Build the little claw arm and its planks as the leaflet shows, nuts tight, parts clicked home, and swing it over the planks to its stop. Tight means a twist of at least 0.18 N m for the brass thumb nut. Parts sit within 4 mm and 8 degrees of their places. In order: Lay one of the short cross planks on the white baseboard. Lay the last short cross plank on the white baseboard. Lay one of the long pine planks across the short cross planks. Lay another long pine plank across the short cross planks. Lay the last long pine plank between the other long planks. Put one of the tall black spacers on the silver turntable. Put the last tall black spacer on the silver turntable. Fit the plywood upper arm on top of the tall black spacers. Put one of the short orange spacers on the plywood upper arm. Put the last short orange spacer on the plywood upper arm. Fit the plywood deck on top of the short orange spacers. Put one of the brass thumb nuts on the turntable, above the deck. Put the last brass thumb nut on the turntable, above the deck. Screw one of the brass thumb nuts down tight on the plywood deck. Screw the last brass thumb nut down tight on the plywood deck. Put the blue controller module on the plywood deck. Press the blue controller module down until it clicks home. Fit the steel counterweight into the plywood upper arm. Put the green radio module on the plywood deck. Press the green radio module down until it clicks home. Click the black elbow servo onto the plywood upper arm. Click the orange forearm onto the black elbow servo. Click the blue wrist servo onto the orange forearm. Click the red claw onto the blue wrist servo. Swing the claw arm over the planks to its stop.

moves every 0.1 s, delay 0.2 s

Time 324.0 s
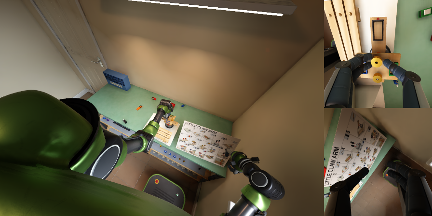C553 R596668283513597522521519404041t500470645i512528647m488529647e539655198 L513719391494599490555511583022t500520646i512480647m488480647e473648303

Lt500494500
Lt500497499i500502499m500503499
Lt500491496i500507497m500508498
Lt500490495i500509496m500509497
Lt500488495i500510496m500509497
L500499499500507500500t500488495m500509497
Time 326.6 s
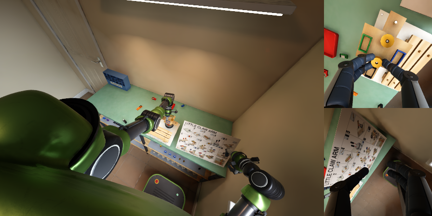C553 R596668283513597522521519404041t500470645i512528647m488529647e538655198 L513719389503599511476511404015t500516645i512485646m488482646e483630327

L497498502501559501500
L497498503501559501500
L498498503501558501500
L498498503501558501500
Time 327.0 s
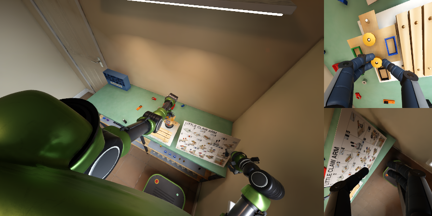C553 R596668283513597522521519404041t500470645i512528647m488529647e538655198 L512719389509599506420511442015t500516645i512485646m488482646e485631325

L499499503501558500500
L499499503501559500500
L500498503501559500500
L501498502502559500500
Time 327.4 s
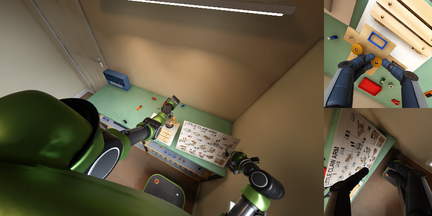C553 R596668283513597522521519404041t500470645i512528647m488529647e539655198 L512720390511599498401511506015t500515645i512485646m488482646e485637318

L501498502501558500500
L501499502501558500500
L502499501501558500500
L502499501501558499500
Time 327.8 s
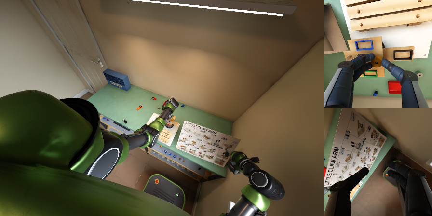C553 R596668283513597522521519404041t500470645i512528647m488529647e539655198 L513720391507599491434512575015t500515645i512484646m488482646e480644308

L502499500501558499500
L502498500501554499500
L502499499501547500500
L501498499501533500500
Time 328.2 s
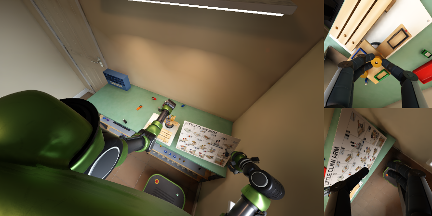C553 R596668283513597522521519404041t500470645i512528647m488529647e539655198 L513720391500599489496511599015t500515645i512484646m488482646e476648303

L501498499501519500500
hold
hold
hold
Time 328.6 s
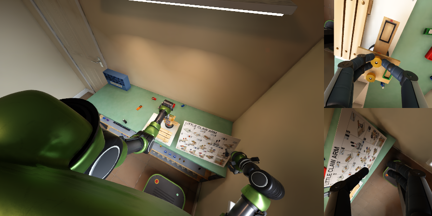C553 R596668283513597522521519404041t500470645i512528647m488529647e539655198 L513720391497599490526511596015t500515645i512484646m488481646e474648302

hold
Lt500492497i500506498m500507498
Lt500501500i500501500m500501500
Lt500502500i500499500m500499500
L500499499t500503500i500497500m500497500
Lt500503500i500496500m500496500
Lt500506500i500495500m500495500
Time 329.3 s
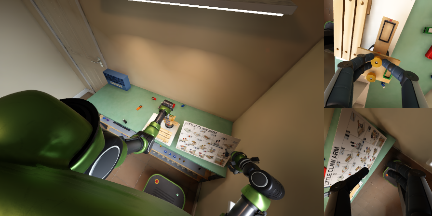C553 R596668283513597522521519404041t500470645i512528647m488529647e539655198 L513719391497599490526510596019t500517645i512482647m488480647e474648302

Lm500497500
Lt500504500m500501500
Lm500502500
hold
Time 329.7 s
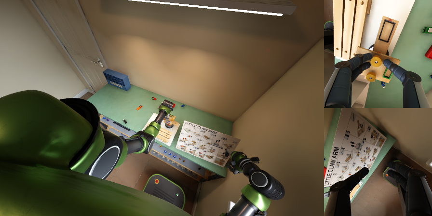C553 R596668283513597522521519404041t500470645i512528647m488529647e539655198 L513719391497599490526510596029t500523645i512477647m488475647e474648302

L499498499500493500500
L498495499500480500500
L498494499499464500500
L498495498499450500500
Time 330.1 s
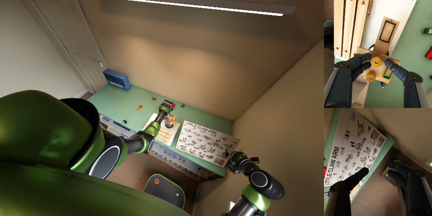C553 R596668283513597522521519404041t500470645i512528647m488529647e539655198 L513719391498599490519511598029t500524645i512477647m488477647e474648302

L498497499499440500500
L498498499500435500500
L498499499500434500500
L498499499499434500500
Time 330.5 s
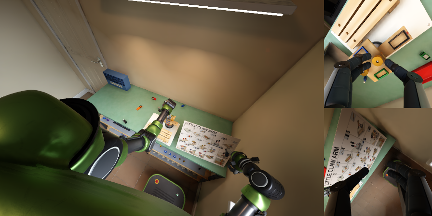C553 R596668283513597522521519404041t500470645i512528647m488529647e539655198 L513718391506599489456512589029t500524645i512477647m488477647e478646305

L498499498499434499500
L498498498499434499500
L498499497499434499500
L499498497500434499500
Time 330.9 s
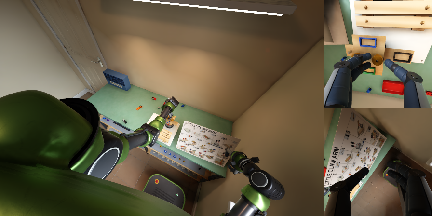C553 R596668283513597522521519404041t500470645i512528647m488529647e538655198 L512718390513599496406514531029t500524645i512477647m488477647e482641312

L500499497500434499500
L500499497500434499500
L500499497500435499500
L500499497500435499500
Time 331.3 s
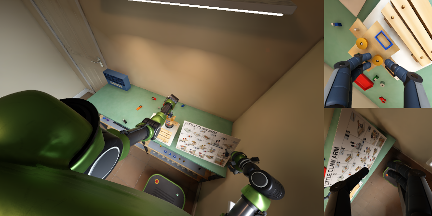C553 R596668283513597522521519404041t500470645i512528647m488529647e538655198 L512718390514599506408515465029t500524645i512477647m488477647e483637317

L500499498500434499500
L501499498499434500500
L501499498499434500500
L502498499499434500500
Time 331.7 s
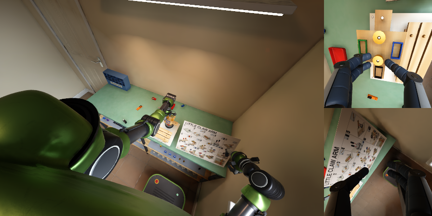C553 R596668283513597522521519404041t500470645i512528647m488529647e538655198 L513718389505599516469517406029t500524645i512477647m488477647e482635321

L502499499499434499500
L501499500499434499500
L500499499498434498500
L501498500499434498500
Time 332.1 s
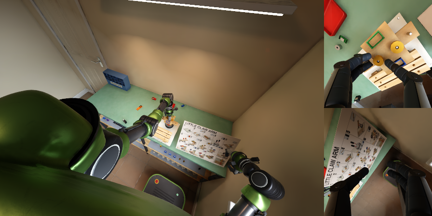C553 R596668283513597522521519404041t500470645i512528647m488529647e538655197 L513718390492599514544516412029t500524645i512477647m488477647e479637320

L501499500499434498500
L500499501500434498500
L500499501500434498500
L499500500501435498500
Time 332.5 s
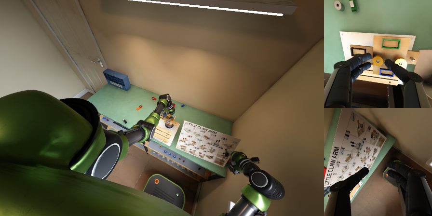C553 R596668283513597522521519404041t500470645i512528647m488529647e539655198 L514718390487599504594514469029t500524645i512477647m488477647e475642314

L499499500501435498500
L499500500501435498500
L499501501501439499500
L500503501501447499500
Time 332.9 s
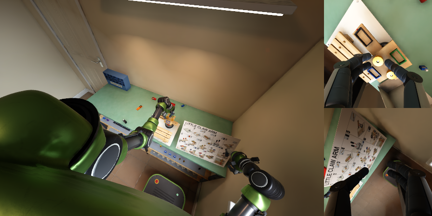C553 R596668283513597522521519404041t500470645i512528647m488529647e539655198 L513718391489599494589512544029t500524645i512477647m488477647e473647306

L500504500501462500500t500495500i500505500m500505500
L501503500502479500500
L500501499501491500500i500505500m500506500
Lt500495500i500505500m500502500
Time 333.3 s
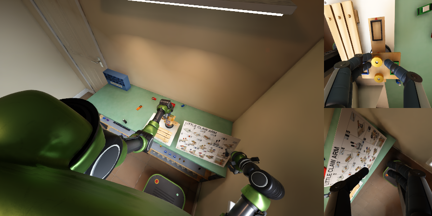C553 R596668283513597522521519404041t500470645i512528647m488529647e539655198 L513719391494599491556511582023t500521645i512480647m488480647e473648303

Li500505500m500500499
Lt500498500i500500499
Lt500495498i500505498m500507498
Lt500489495i500510496m500512497
hold
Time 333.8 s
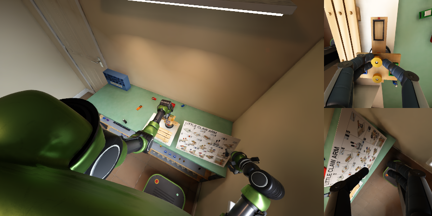C553 R596668283513597522521519404041t500470645i512528647m488529647e539655198 L513719391494599491554511583019t500518646i512482647m488481646e473648303

Lt500489496i500510497m500511497
L500499499500507500500t500489496
L500499499500518500500
L500499498500532500500
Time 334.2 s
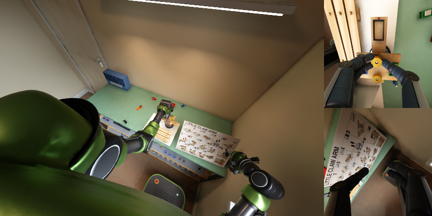C553 R596668283513597522521519404041t500470645i512528647m488529647e539655198 L513719391494599491556511582016t500516645i512484646m488483647e473648303

L500499498500544500500
L500499497500552500500
L500499497500557500500t500488495i500509497
L500499497500558499500t500486494i500510496m500511496
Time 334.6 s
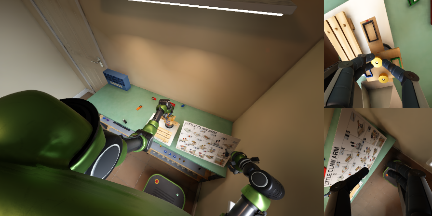C553 R596668283513597522521519404041t500470645i512528647m488529647e538655198 L513719391490599494586511550015t500517645i512485646m488484646e472647305

L499499497500559499500t500485493i500511495m500513495
L499499497499559499500
L499499497499559500500i500511496
L498499497499558500500m500512496
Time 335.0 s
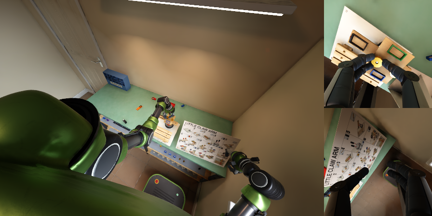C553 R596668283513597522521519404041t500470645i512528647m488529647e538655198 L514719390489599502598511483014t500516644i512485646m488484646e474643312

L498499498499558500500
L497499498499558500500
L497499498499559501500
L497499498500559501500
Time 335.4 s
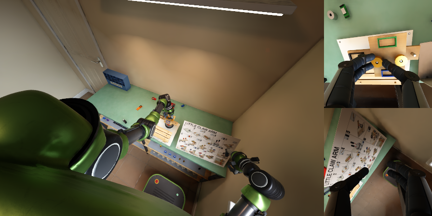C553 R596668283513597522521519404041t500470645i512528647m488529647e538655198 L514720390493599508565511425014t500516644i512485646m488484646e477637321

L497499499500559501500
L496499499500558501500
L496499500500558501500
L496499500500558501500
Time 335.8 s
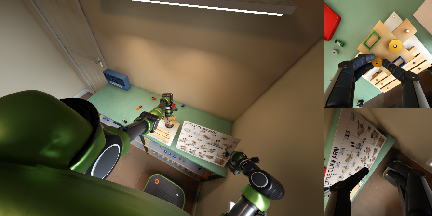C553 R596668283513597522521519404041t500470645i512528647m488529647e538655198 L513720390500599511501511401014t500517644i512485646m488485646e482631326

L497499501500559501500
L497499501500559501500
L497499501500559501500
L497499501501558501500
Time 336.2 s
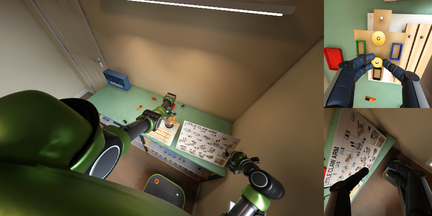C553 R596668283513597522521519404041t500470645i512528647m488529647e538655198 L513720390508599508437511423014t500516644i512485646m488485646e485630326

L498499502501558501500
L498499502501558501500
L499499502501558501500
L499499502501558501500
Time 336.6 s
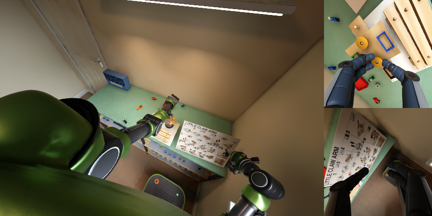C553 R596668283513597522521519404041t500470645i512528647m488529647e538655198 L512720390511599502403511481014t500516644i512485646m488485646e485635320

L499499502501558500500
L500499502501559500500
L500499501501558500500
L501499501501558500500
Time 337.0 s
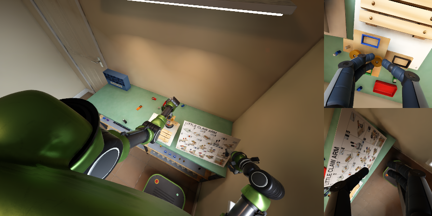C553 R596668283513597522521519404041t500470645i512528647m488529647e539655198 L512720391510599494413512548014t500516644i512484646m488485646e482642312

L501499501501558500500
L501499500501558500500
L501499500501558500500
L501499500501554500500
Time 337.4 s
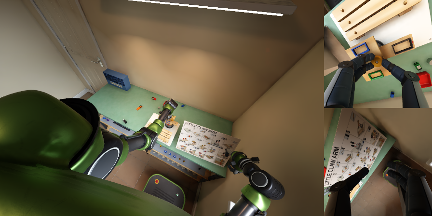C553 R596668283513597522521519404041t500470645i512528647m488529647e539655198 L513720391504599489464512592014t500516644i512484646m488485646e478646305

L500499500501547500500
L500499500501534499500
L500499500501519499500
Lt500486495i500513495
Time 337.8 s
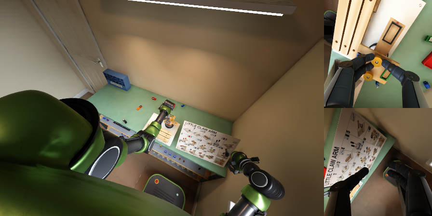C553 R596668283513597522521519404041t500470645i512528647m488529647e539655198 L513720391498599489520511597014t500516644i512484646m488484646e474648303

hold
hold
Lt500490496i500510496m500509496
Lt500497499i500504499m500503499
Lt500501500i500499500m500499500
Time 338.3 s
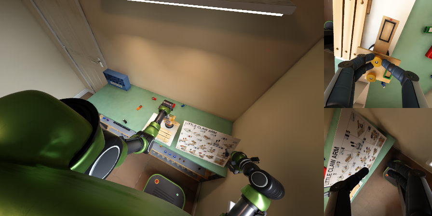C553 R596668283513597522521519404041t500470645i512528647m488529647e539655198 L513720391498599490526510596015t500516644i512483647m488483647e474648302

Lt500502500i500498500m500498500
Lt500504500i500498500m500498500
Lt500505500i500497500m500497500
Lt500503500m500497500
Li500497500
Li500499500
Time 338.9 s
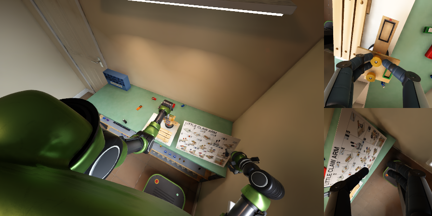C553 R596668283513597522521519404041t500470645i512528647m488529647e539655198 L513720391498599490526510596023t500520644i512479647m488480647e474648302

Lt500502501i500499500m500499500
L499499499500498500500
L499496499500487500500t500503501
L498494499499473500500
L498494498499456500500
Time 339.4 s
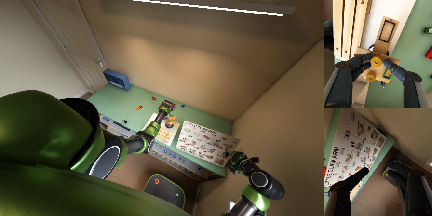C553 R596668283513597522521519404041t500470645i512528647m488529647e539655198 L513719391498599490522511597027t500522645i512478647m488478647e474648302

L498497498499444500500
L498498499499437501500
L498498500500435500500
L498499499499434500500
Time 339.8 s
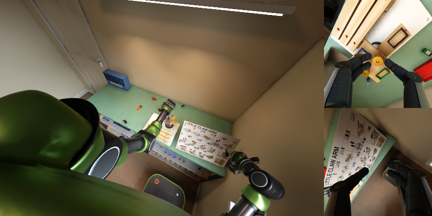C553 R596668283513597522521519404041t500470645i512528647m488529647e539655198 L513718391505599489465512593029t500523645i512478647m488478647e477647305

L498499499499434499500
L498499498499434499500
L498499497499434499500
L499499497499434499500
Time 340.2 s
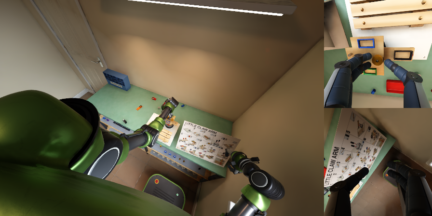C553 R596668283513597522521519404041t500470645i512528647m488529647e538655198 L512718390513599495410514541029t500523645i512478647m488478647e481642311

L499498497499434499500
L500498497500434499500
L500499497500434499500
L500499497500435500500
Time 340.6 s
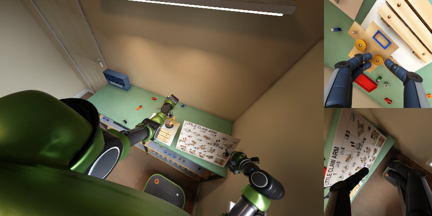C553 R596668283513597522521519404041t500470645i512528647m488529647e538655198 L512718390515599506408516465029t500523645i512478647m488478647e483637318

L500499498500435500500
L501499498499434500500
L501499498499434499500
L501498499499434499500
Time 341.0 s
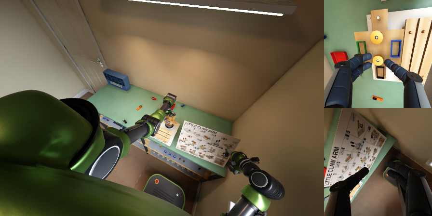C553 R596668283513597522521519404041t500470645i512528647m488529647e538655198 L513718389506599515459516410029t500523645i512478647m488478647e482634322

L501499499499434499500
L502499499499434499500
L501499499499434499500
L501499500498434499500
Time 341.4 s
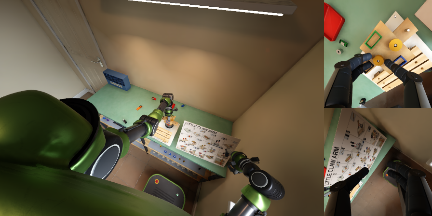C553 R596668283513597522521519404041t500470645i512528647m488529647e539655197 L513718390494599514535516408029t500523645i512478647m488478647e479636321

L501499500499434498500
L500499501499434498500
L500500500500434498500
L499499501500434498500
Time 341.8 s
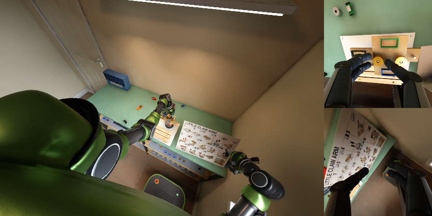C553 R596668283513597522521519404041t500470645i512528647m488529647e539655198 L514718390487599505590514460029t500523645i512478647m488478647e475641315

L500499500501435498500
L499499500501435498500
L499500500502436499500
L499502501501443499500
